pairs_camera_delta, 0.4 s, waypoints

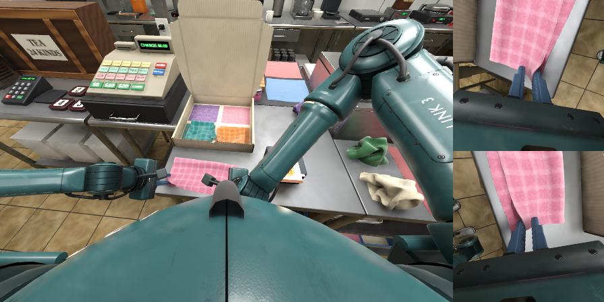R 13 116 507, -16 14 98, 9 -98 15, 12. L -210 96 525, 25 17 95, -8 98 -15, 14. Base. Head 0 52. Camera 497, 0 -62 -79

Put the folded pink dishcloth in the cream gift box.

R: position x=+8 y=-2 z=-3 rotation rx=+0.1 ry=+0.0 rz=+0.0 grip=+2 | L: position x=-9 y=-3 z=-1 rotation rx=+0.1 ry=+0.0 rz=+0.0 grip=-1 | base forward=+0 left=+0 turn_left=+0.0 | head pan=-0.2 tilt=-0.1
